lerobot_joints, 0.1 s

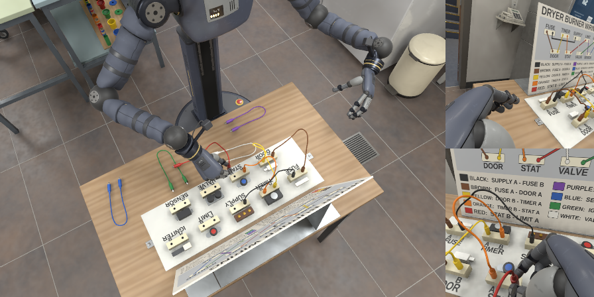R joints 15 51 -23 108 60 -52 45, 522 -228 89, -3 58 -81, 99 -8 -9, 0, tips 14 36 124, 16 59 126, 6 44 68, -10 41 60, -22 40 55. L joints 17 31 3 88 88 -74 0, 539 236 139, -15 -79 -59, -96 25 -9, 96, tips 15 12 123, 21 -106 124, 4 -106 125, -13 -107 122, -28 -104 102. Torso joints 764. Camera 941 -442 1131, -42 20 -89, 51 86 -4
{"right_j1.pos": 14.7, "right_j2.pos": 51.3, "right_j3.pos": -23.2, "right_j4.pos": 107.6, "right_j5.pos": 59.7, "right_j6.pos": -52.1, "right_j7.pos": 44.6, "right_grip.pos": 0, "right_thumb_x.pos": 13.8, "right_thumb_y.pos": 36.3, "right_thumb_z.pos": 124.2, "right_index_x.pos": 15.7, "right_index_y.pos": 58.9, "right_index_z.pos": 125.5, "right_middle_x.pos": 6.4, "right_middle_y.pos": 43.6, "right_middle_z.pos": 67.7, "right_ring_x.pos": -9.9, "right_ring_y.pos": 41.2, "right_ring_z.pos": 60.1, "right_little_x.pos": -21.5, "right_little_y.pos": 40.5, "right_little_z.pos": 54.8, "left_j1.pos": 16.8, "left_j2.pos": 31.4, "left_j3.pos": 2.6, "left_j4.pos": 88.4, "left_j5.pos": 87.7, "left_j6.pos": -74.1, "left_j7.pos": -0.4, "left_grip.pos": 100, "left_thumb_x.pos": 15.0, "left_thumb_y.pos": 12.0, "left_thumb_z.pos": 123.1, "left_index_x.pos": 21.1, "left_index_y.pos": -105.7, "left_index_z.pos": 124.2, "left_middle_x.pos": 4.0, "left_middle_y.pos": -106.2, "left_middle_z.pos": 125.3, "left_ring_x.pos": -12.5, "left_ring_y.pos": -106.9, "left_ring_z.pos": 121.5, "left_little_x.pos": -28.1, "left_little_y.pos": -104.4, "left_little_z.pos": 102.2, "t1.pos": 763.7}

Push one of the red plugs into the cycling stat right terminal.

{"right_j1.pos": 16.4, "right_j2.pos": 48.1, "right_j3.pos": -25.1, "right_j4.pos": 103.5, "right_j5.pos": 58.5, "right_j6.pos": -51.0, "right_j7.pos": 42.9, "right_grip.pos": 0, "right_thumb_x.pos": 14.8, "right_thumb_y.pos": 44.3, "right_thumb_z.pos": 122.2, "right_index_x.pos": 16.6, "right_index_y.pos": 52.1, "right_index_z.pos": 123.6, "right_middle_x.pos": 6.4, "right_middle_y.pos": 44.6, "right_middle_z.pos": 65.8, "right_ring_x.pos": -9.9, "right_ring_y.pos": 42.1, "right_ring_z.pos": 58.1, "right_little_x.pos": -21.5, "right_little_y.pos": 40.5, "right_little_z.pos": 52.8, "left_j1.pos": 16.7, "left_j2.pos": 31.4, "left_j3.pos": 2.6, "left_j4.pos": 88.5, "left_j5.pos": 87.8, "left_j6.pos": -74.1, "left_j7.pos": -0.4, "left_grip.pos": 100, "left_thumb_x.pos": 15.0, "left_thumb_y.pos": 12.0, "left_thumb_z.pos": 123.1, "left_index_x.pos": 21.1, "left_index_y.pos": -105.6, "left_index_z.pos": 124.2, "left_middle_x.pos": 4.0, "left_middle_y.pos": -106.2, "left_middle_z.pos": 125.3, "left_ring_x.pos": -12.6, "left_ring_y.pos": -106.9, "left_ring_z.pos": 121.5, "left_little_x.pos": -28.2, "left_little_y.pos": -104.4, "left_little_z.pos": 102.2, "t1.pos": 763.7}
